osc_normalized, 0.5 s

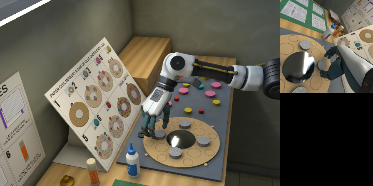R 507 -302 46, 0 2 -100, 65 76 2, 49, tips 15 18 124, 23 81 125, 6 83 125, -10 40 64, -21 39 58. Base. Camera 465 486 684, 10 -84 -53, -99 -8 -7

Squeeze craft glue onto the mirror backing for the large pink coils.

[0.082, 0.137, 0.163, 0.407, 0.074, -0.359, -0.39, -0.010, -0.121, 0.008, 0.000, 0.078, 0.000, 0.000, 0.063, 0.006, 0.000, -0.001, 0.015, -0.001, -0.001, 0.008, 0.000, 0.000, 0.000]
